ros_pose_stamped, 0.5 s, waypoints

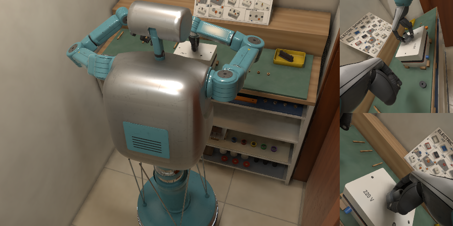R 534 9 950, 0 0 -100, 99 15 0, 29, tips 14 23 124, 20 68 125, 3 66 125. L 497 234 964, 0 0 -100, -74 67 0, 0, tips 21 -44 80, 17 -48 125, 7 -43 75. Base. Camera -765 -413 1984, 60 29 -74, 32 -94 -10
right_pose: {position: {x: 0.5341, y: 0.0094, z: 0.9498}, orientation: {x: 0.653, y: 0.758, z: 0.000, w: 0.001}}
right_gripper: {position: 0.0287}
right_thumb: {thumb_x: 0.0138, thumb_y: 0.0234, thumb_z: 0.1243}
right_index: {index_x: 0.0200, index_y: 0.0682, index_z: 0.1255}
right_middle: {middle_x: 0.0034, middle_y: 0.0661, middle_z: 0.1251}
left_pose: {position: {x: 0.4970, y: 0.2344, z: 0.9642}, orientation: {x: 0.407, y: -0.913, z: 0.000, w: 0.001}}
left_gripper: {position: 0.0000}
left_thumb: {thumb_x: 0.0211, thumb_y: -0.0441, thumb_z: 0.0803}
left_index: {index_x: 0.0171, index_y: -0.0483, index_z: 0.1247}
left_middle: {middle_x: 0.0066, middle_y: -0.0431, middle_z: 0.0746}
base: {forward: 0.0000, left: 0.0000, turn_left: 0.000}

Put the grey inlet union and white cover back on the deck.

right_pose: {position: {x: 0.5348, y: 0.0102, z: 0.9485}, orientation: {x: 0.648, y: 0.762, z: 0.002, w: 0.001}}
right_gripper: {position: 0.0144}
right_thumb: {thumb_x: 0.0170, thumb_y: 0.0554, thumb_z: 0.1133}
right_index: {index_x: 0.0204, index_y: 0.0461, index_z: 0.1174}
right_middle: {middle_x: 0.0046, middle_y: 0.0561, middle_z: 0.1210}
left_pose: {position: {x: 0.4969, y: 0.2344, z: 0.9643}, orientation: {x: 0.411, y: -0.911, z: 0.003, w: 0.002}}
left_thumb: {thumb_x: 0.0206, thumb_y: -0.0446, thumb_z: 0.0799}
left_index: {index_x: 0.0168, index_y: -0.0483, index_z: 0.1243}
left_middle: {middle_x: 0.0066, middle_y: -0.0431, middle_z: 0.0745}
